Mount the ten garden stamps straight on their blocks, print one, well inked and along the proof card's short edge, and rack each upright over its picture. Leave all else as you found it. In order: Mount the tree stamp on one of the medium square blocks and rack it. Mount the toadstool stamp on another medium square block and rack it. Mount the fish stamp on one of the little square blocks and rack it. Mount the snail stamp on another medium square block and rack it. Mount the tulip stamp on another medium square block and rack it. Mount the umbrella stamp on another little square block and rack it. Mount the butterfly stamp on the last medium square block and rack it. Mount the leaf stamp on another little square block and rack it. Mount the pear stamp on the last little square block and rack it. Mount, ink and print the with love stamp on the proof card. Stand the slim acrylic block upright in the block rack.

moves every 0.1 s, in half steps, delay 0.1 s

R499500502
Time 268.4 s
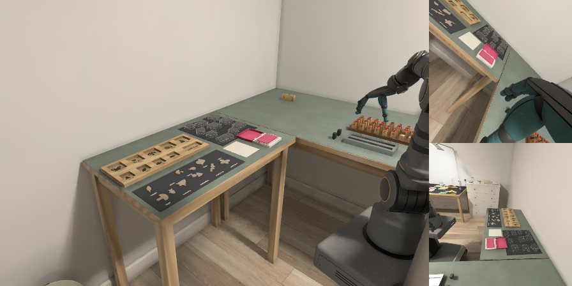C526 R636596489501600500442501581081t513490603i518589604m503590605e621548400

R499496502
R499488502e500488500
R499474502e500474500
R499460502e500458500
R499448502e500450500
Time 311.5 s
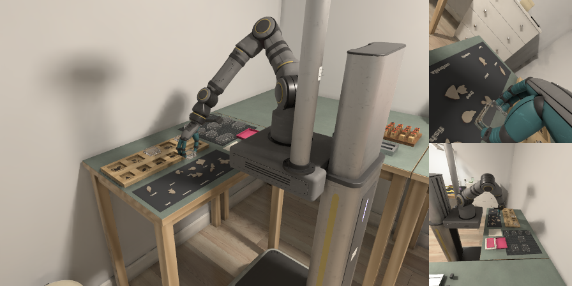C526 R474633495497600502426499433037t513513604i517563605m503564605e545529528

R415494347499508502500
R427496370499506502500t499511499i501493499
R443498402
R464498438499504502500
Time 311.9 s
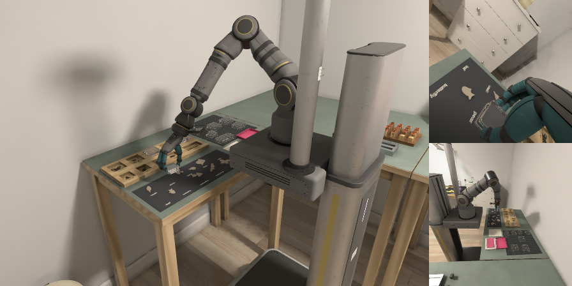C526 R460632471498600502423499437037t513513604i517563605m503564605e526527514

R481498468
hold
Rt501512498
hold
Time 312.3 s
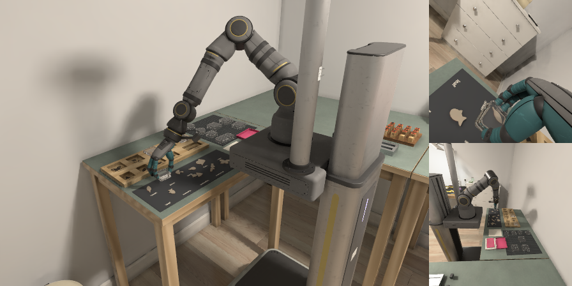C526 R456632463497600501422499438038t512513605i518563605m503564605e521527507

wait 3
R502498504
Rt502512498
hold
hold
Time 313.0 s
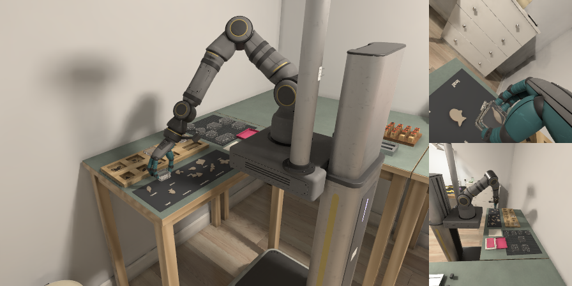C526 R456632463497600501422498438037t512513604i518563605m503564605e521527507

hold
B496500500
B485499501
B475499502
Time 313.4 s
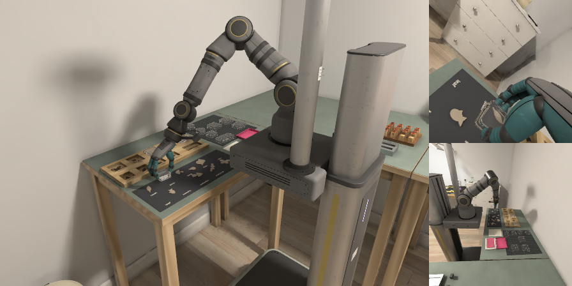C526 R456633462497600501422499438037t513513604i518563605m503564605e521527507

B474499502
B485499501
hold
hold
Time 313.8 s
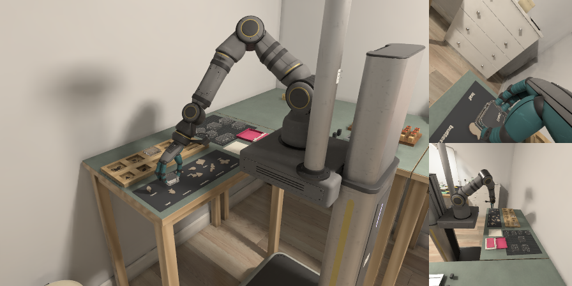C526 R463632456497600502422498438037t513513604i518563605m503564605e528527501

hold
hold
hold
hold
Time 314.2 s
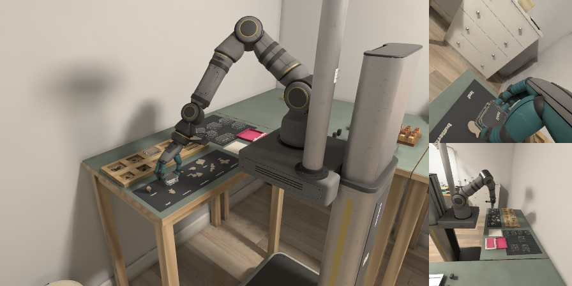C526 R463632456497600501422498438037t513513604i518563605m503564605e528527501

R501518503
R501536503
R501550503
R501552503
R502544501
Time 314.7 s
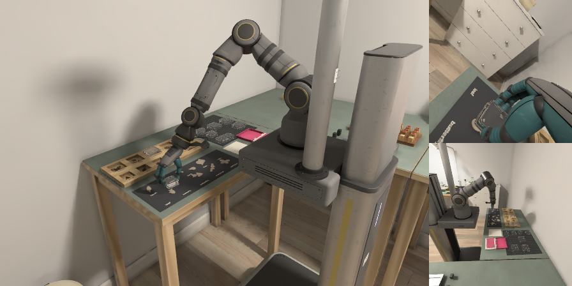C526 R463637456497600501422499438037t513513604i518563605m503564605e526530503

R502534501t502511498i499493498
R502522501
R502508501
R502484501502500504500
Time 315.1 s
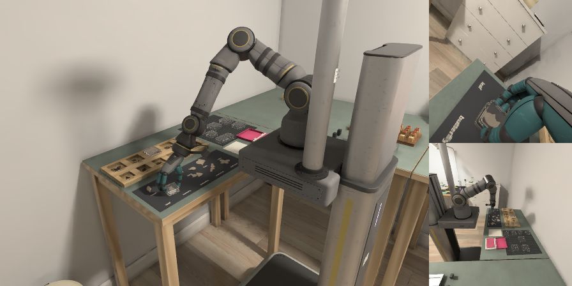C526 R463643456497600501422498438037t514513604i518563605m503563605e523536504

R500462504506504506500
R487442534510530506500
R472436569513560505500
R455450606513592505500t499512499m500497500
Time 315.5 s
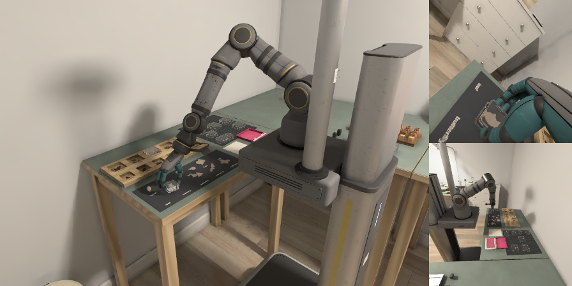C526 R462638459495600505417499444037t514513604i518563605m503563605e526527498

R445468628513610505500e499452386
R443482635511614504500e483480389
R446490633508612502500e473502394
R448492627505606503500e466520418
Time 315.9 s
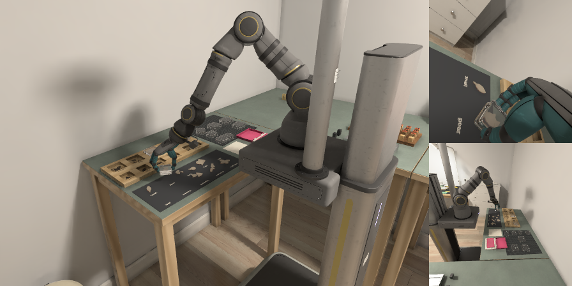C526 R455634475498599513401500490038t513513605i518563605m503564605e525522486

R450494623502604504500e461534459
R454500616502598501500
R464516599501584498500
R475530576501564498500
